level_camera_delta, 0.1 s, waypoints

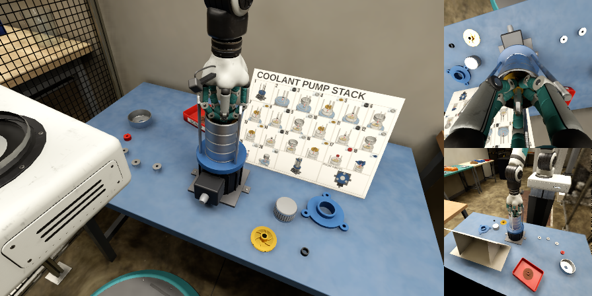R 15 332 478, 0 100 0, -1 0 100, 16, tips 0 -15 147, 16 -6 147, 10 13 147, -9 13 147, -15 -5 146. Base. Camera 584, 2 68 73, 100 -3 0

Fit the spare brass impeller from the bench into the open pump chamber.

R501500500500500500502t500499500i502500500m501502500r499501500l499500500 B500501500
